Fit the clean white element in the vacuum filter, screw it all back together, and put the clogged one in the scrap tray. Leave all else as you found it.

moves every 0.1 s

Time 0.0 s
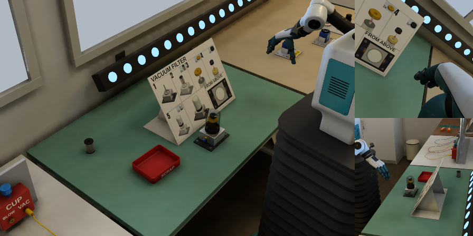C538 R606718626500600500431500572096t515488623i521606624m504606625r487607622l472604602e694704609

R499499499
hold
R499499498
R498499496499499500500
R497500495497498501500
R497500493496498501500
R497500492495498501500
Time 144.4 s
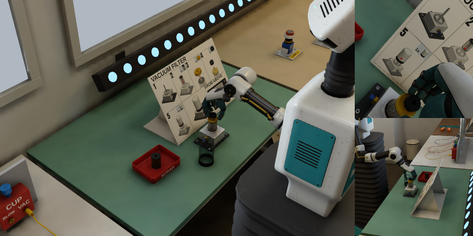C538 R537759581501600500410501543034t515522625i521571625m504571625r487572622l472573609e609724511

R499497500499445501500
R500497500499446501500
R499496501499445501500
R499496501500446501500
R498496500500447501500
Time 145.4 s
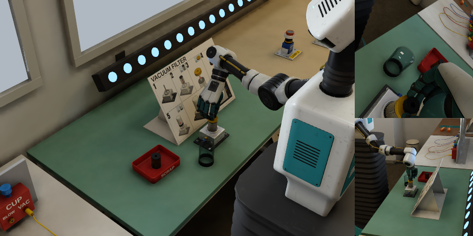C538 R537758582500600500449500414023t515527625i521564626m504564625r487567622l472568609e583699536

Rt500501500i500499500m501500500r500493500l500493500
Rt500507498i500496499m501498500r500493500l500493500
Rt501513496i499492498m501497499l500496500
Rt501512497
Ri499491497m500495498r500498500l500498500
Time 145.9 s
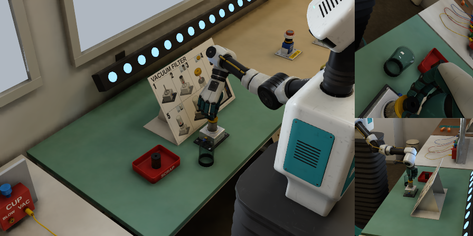C538 R537758582500600500449500414020t516529624i521565626m504564625r487559622l472561609e582699536

R501498498500509500500
R501498499501524500500l500499500
R501498499501536500500t501512497i500492498
R501498499500545500500t501514496i500491497
R501498499500551500500t502515495i500490497m500495498
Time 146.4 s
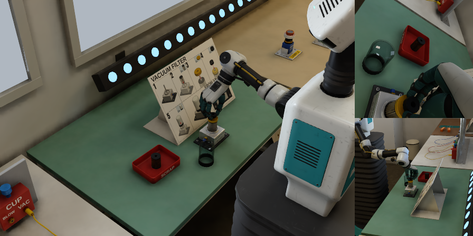C538 R537758582501600500411501454019t514530624i522564625m504564625r487558622l472560609e597710531

R501498498500554501500t502516495i499489497m500494498
R501498498501555501500t503515496
R500498498501555501500
R500498498500555500500
R500498498500555500500
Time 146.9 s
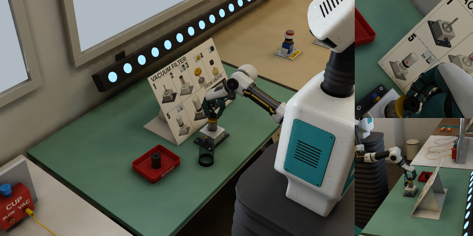C538 R537758582500600499412500547019t515531624i521565626m504564625r487558622l472560609e611723515

R500498498501555500500
R500498498501556499500
R500498498501558499500
R500498498500560499500
R500498498500561499500
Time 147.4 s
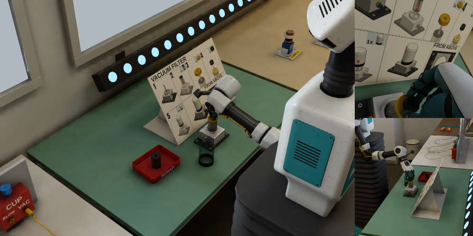C538 R537758582499600499495501600019t516531624i521565626m504564625r487558622l472560609e593727498

R500498498500562499500
R500498498500563498500
R500498498500564498500
R500498498500560499500
R500498498500555499500t500513496
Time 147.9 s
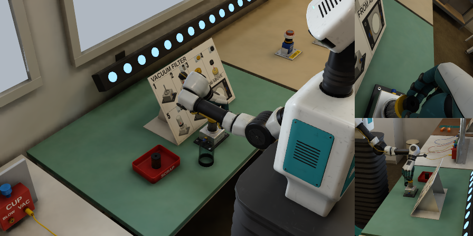C538 R536758582499600500586501550019t516530624i521565626m504563625r487558622l472560609e570714506

R501497498500540499500t500506498i500495498m500498499
R501497498500519499500t500499500i500501500m500501500
R501498497500492500500t500498500i500503500m500503500r500503500l500503500
R500498497500466501500t500496500i500505500m500505500r500505500l500505500
R501498497500448501500t500493500i500507500m500508500r500514500l499513500
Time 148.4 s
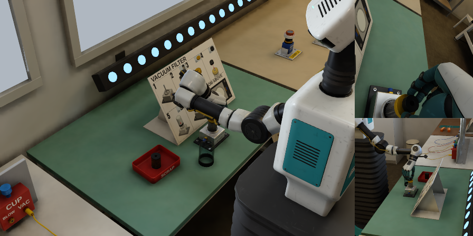C538 R536758581499600500584501554026t516527624i522569626m504567625r487561622l472563609e567711509

R501498498500440500500t499494500i499506500m500506500l500511500
R501498499501438499500t499497500i499502500l500509500
R501498500501437500500l501503500
R500498500501437500500i500498500
R501497500501437501500
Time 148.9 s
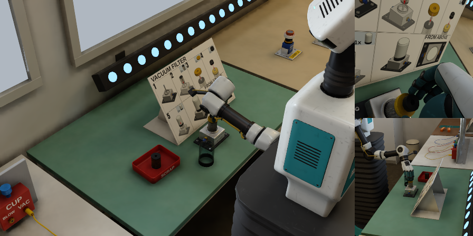C538 R537759581501600500490501599035t515522624i521572626m504572625r487572622l473574609e588726497

R500497500501439501500
R500497500500442501500
R500498500500444501500
R500498500500445501500
R499497500500445501500
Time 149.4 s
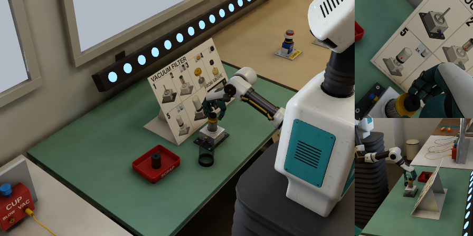C538 R537759582501600501410501544034t515522624i521571626m504572625r487572622l473574609e609724511

R499497500499446501500
R499497500499445501500
R499497500499445501500
R499496501499445501500
R499496500499448501500
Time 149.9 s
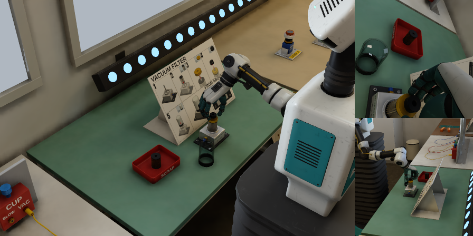C538 R537759582500600501413500450034t515522624i521571626m504572625r487572622l473574609e602712529

R499496499499453500500
R499497499500459500500t500505500i500494500m500495500r500495500l500495500
R499496498500473500500m500490500
R500496498500486500500t500505500i500494500m500495500r500495500l500495500
Rt500504500i500494500m500495500r500495500l500495500
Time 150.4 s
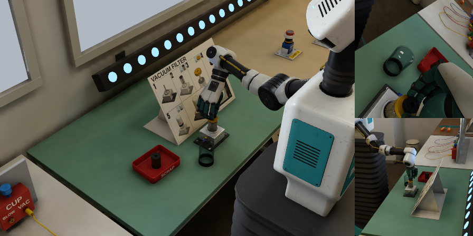C538 R537758582499600500449500414023t515527624i521566626m504565625r487567622l473568609e583699536

Rt500504500i500498500m500497500r500495500l500495500
Rt500501500i500497499m500499500r500493500l500494500
Rt501506498i500494498m501499499r500494500l500495500
R501498498500502499500t501512496i500490497m501497498
R501498499500515500500t502517495i499488497m501496498
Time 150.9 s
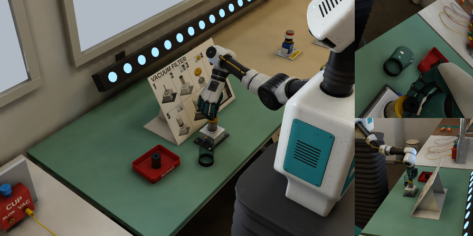C538 R537758582500600500446500416020t515529624i521565626m504564625r487559622l472561609e582699536

R501498499500530500500
R502498498500540500500m500495499l500499500
R501498497500547500500i499487496
R501498497500552500500m500494498
R501498497501555501500
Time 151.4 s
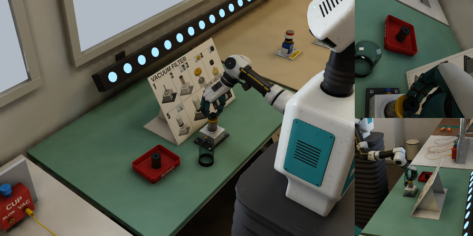C538 R537758582501600500402501479019t514530624i521565626m504564625r487558622l472560609e604714528

R501499497501555501500
R501499497500555501500
R500498498500555500500
R500498497500555500500
R500498497501554500500
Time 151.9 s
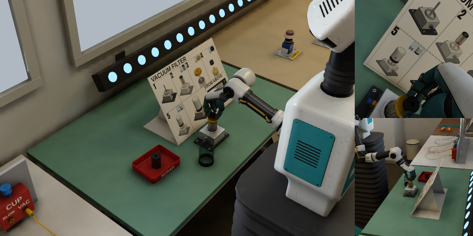C538 R537758582499600499428500569019t514530624i521565626m504564625r487558622l472560609e608725509

R500498498501555499500t504514496
R500498498500559499500
R500498497500562499500
R500499497500563499500
R499499498500563499500
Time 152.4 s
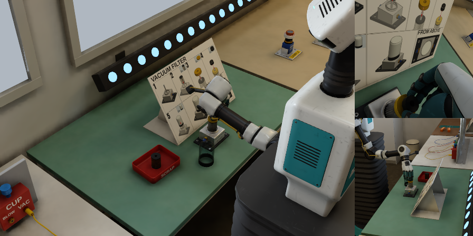C538 R537759582499600499525501597019t516530624i521566626m504563625r487558622l472560609e586725498

R499498498500563499500
R499498498500562499500
R499498498500560499500
R500498498500551499500t501510497i500491497m500497499
R500497498500532499500t500503500i500497500m500499500
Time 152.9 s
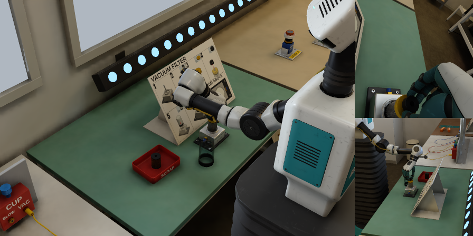C538 R536759582500600501595500531020t516529624i521565626m504563625r487558622l472560609e565709510

R500497498499510499500t500499500i500502500m500501500r500501500l500501500
R500498498499481500500t501497500i499504500m500504500r500504500l500504500
R500499498500458500500t501495500i499506500m500506500r500507500l500507500
R501498497500445500500t500493500i500506499m500507500r500512500l500510500
R501498498500439500500t499495500i500503499m500505500r500510500l500510500
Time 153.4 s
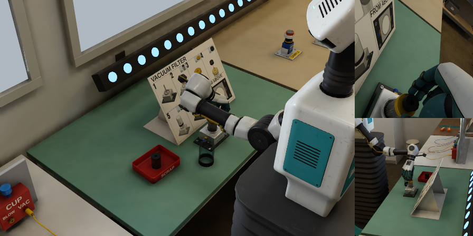C538 R536758581500600499565501576033t516523624i521572626m504570625r487568622l472568609e572717504

R502498499501437500500t499498500m500502500
R502498499501437500500i500499500l500504500
R501498499501437500500
R500498500501438501500
R500498500500441501500
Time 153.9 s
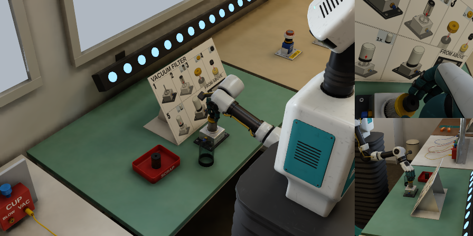C538 R537759581501600500460500592034t515522624i521572625m504571625r487572622l472574609e595727499

R500498500500444501500
R500498499500445501500
R500498499499446501500
R500497500499445501500
R499497500499445500500
